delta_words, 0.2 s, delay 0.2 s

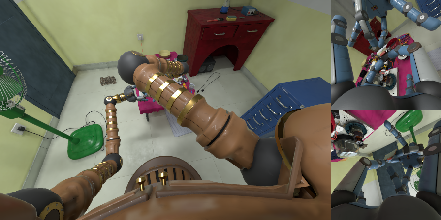R -112 609 655, -79 60 14, -60 -71 -37, 14, tips 0 -17 179, 140 0 163, 0 17 179, -143 0 160. L -152 647 636, 85 9 52, 52 0 -86, 23, tips 0 21 163, 128 0 171, 0 -22 162, -127 0 171. Camera 870, 0 83 56, 100 0 0

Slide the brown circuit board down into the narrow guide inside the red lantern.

R left 14 down 13 away 7 tipnear 1 close 1t500501500i506500494m500500500r496500496 L right 0 close 15t500498498i500500500m500503498r500500501
